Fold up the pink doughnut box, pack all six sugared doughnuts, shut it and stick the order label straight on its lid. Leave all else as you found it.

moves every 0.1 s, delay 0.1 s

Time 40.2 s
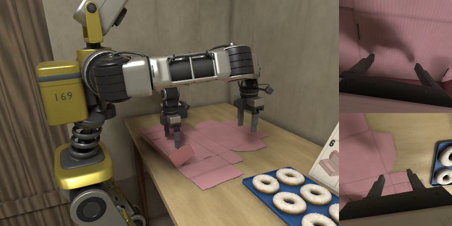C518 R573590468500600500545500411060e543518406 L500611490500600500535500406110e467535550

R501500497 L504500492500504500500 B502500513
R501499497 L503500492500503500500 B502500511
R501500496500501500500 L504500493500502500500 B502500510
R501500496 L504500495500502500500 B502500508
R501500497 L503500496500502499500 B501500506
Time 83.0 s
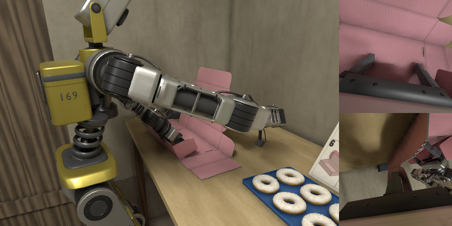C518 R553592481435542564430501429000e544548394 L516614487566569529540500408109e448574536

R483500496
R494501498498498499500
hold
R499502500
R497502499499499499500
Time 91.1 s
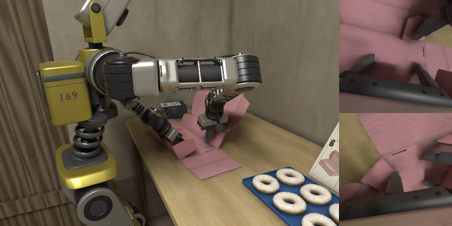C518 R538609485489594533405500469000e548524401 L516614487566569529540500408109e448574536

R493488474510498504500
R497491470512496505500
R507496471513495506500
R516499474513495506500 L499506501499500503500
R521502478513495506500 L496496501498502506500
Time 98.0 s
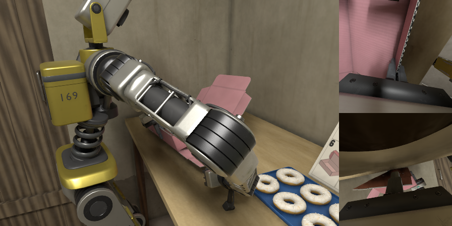C518 R528611431471539587405500469000e520540337 L490605488530595505414529459002e452546554

R500495506500489499500e510500510 L500508499501500501500
R502488503499490496500 L500510498502500502500
R500481505499494492500 L500510498503500502500
R497479507498496489500 L499511498503500502500
R497478509498495487500 L500510499503500502500
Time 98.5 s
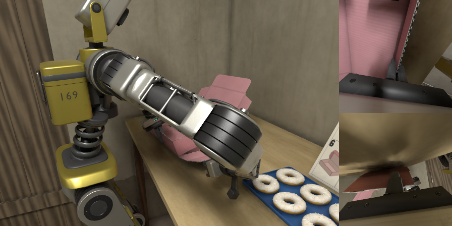C518 R528604435464545582411509456000e522536338 L490610487528596510413529460002e455549551

R497479511497493486500 L500506500
R497481512496493486500 L500502500502500501500
R497483513496492485500
R498484514496492485500 L500501500
R498485516496491485500 L500501500
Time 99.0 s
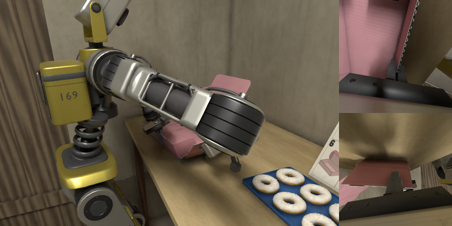C518 R527594441467561572423527442000e524532338 L490611487527595512413530460002e457550550

R498486517496490485500
R497487517497490485500
R497488517497489486500 L500501500
R498490517496489486500
R499491516496489486500 L499501500499501502500
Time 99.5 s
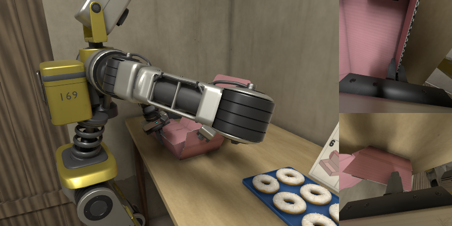C518 R526588450472574561445540426000e532531347 L490612487527596513413530460002e457550550

R499493515497488487500 L500501500497501505500
R499495514497487487500e515494523 L501501500495501509500
R500496514497487487500 L502501500494500512500
R500496513497486488500 L503501501493500512500
R500496513497486489500 L503501501494500512500
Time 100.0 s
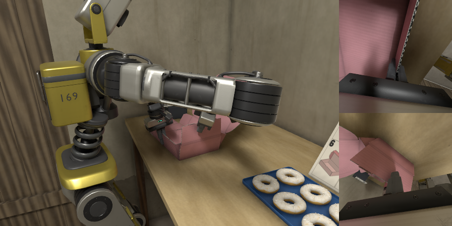C518 R526585458478584549475544414000e540528359 L491612488511599505410512459002e457547551

R500497511498487490500 L502500500494501511500
R500498507499491494500 L501500500496501507500
hold
hold
hold
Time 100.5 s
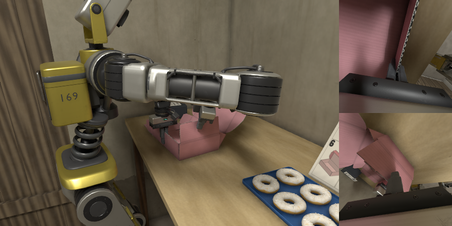C518 R526584461480587544491543410000e543527365 L491611488500600500409500459002e458547551

R499501502501496494516
R499503504501491488536
R499505504501489485500
R500506504501488485523
R500507503500488486500
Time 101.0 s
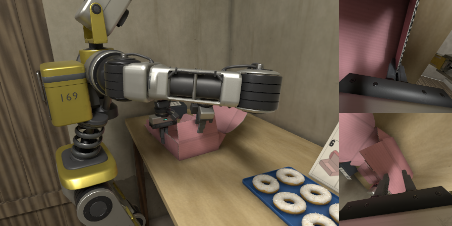C518 R526586462492590543513544411054e544527368 L491611488500600500409500459002e458547551

R501507505500488486513
R502509507499489486500
R503509509498490487506
R502511508498494491500
R500513508498498496500
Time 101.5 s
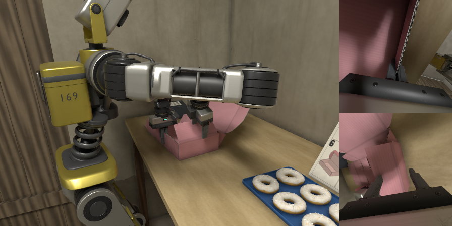C518 R527589466505591541538536415073e547528376 L491611488500600500409500459002e458547551

R499515509497500499500
R499515509497501499500
R500510506
R500505502
hold
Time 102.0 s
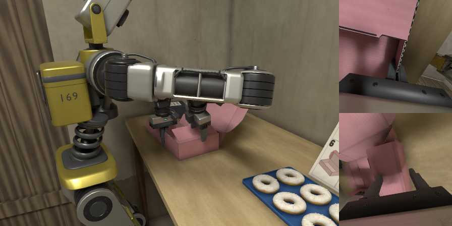C518 R526594470506592538539533414073e547530382 L491611488500600500409500459002e458547551

hold
R500506502498500500503
R500510504497500499493
R500511506
R500511505 L501500499
R502508499 L502500495
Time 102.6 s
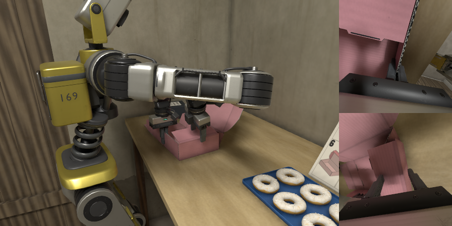C518 R526597471507593537539531414065e548532385 L491611488500600500409500459002e458547551

R504506492 L504500490
R506504484e499496484 L506500482
R507504477 L507501476
R508504473 L509500472
R509505471 L510500470
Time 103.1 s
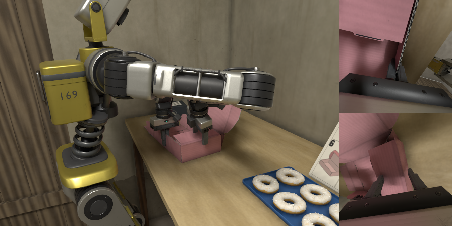C518 R528598464507593537539532414066e546530375 L493611480500600500410500457002e465549544

R509504469 L511500469
R509504469 L511500470
R508503470 L510500471
R508503472 L509500472
R507503475 L508500475
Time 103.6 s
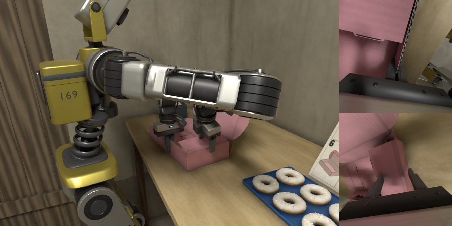C518 R532598449507593537539532414066e540528358 L498611465500600500409500458002e475552532

R506504479 L507500479
R504504484 L506500484e512499486
R502504488 L504501489
R501504493
hold
